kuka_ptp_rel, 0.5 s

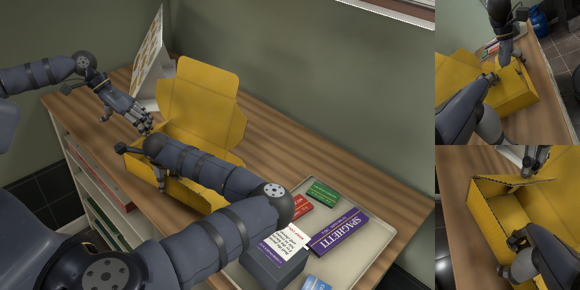R joints 83 30 -92 112 57 -76 67, 485 -30 899, -15 -5 -99, 93 32 -16, 29, tips 15 23 125, 21 65 124, 4 70 124, -12 67 122, -28 69 110. L joints 88 46 -83 86 120 -70 -55, 549 152 990, 1 -5 -100, 0 100 -5, 96, tips 16 37 106, 21 -130 106, 3 -129 109, -12 -131 104, -31 -125 83. Torso joints 659. Base. Camera -72 -450 1653, 69 31 -66, 44 -90 3

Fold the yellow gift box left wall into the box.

R: PTP_REL {A1 0.09, A2 0.04, A3 0.07, A4 0.02, A5 0.14, A6 -0.05, A7 -0.05}
R: GRIP(32.3)
L: PTP_REL {A1 0.12, A2 -0.58, A3 -2.11, A4 0.47, A5 0.20, A6 2.27, A7 -0.08}
L: SET_index({index_x 0.2, index_y 1.1, index_z 0.9})
L: SET_middle({middle_x 0.5, middle_y -1.0, middle_z -0.6})
SET_torso({t1 -1.0})
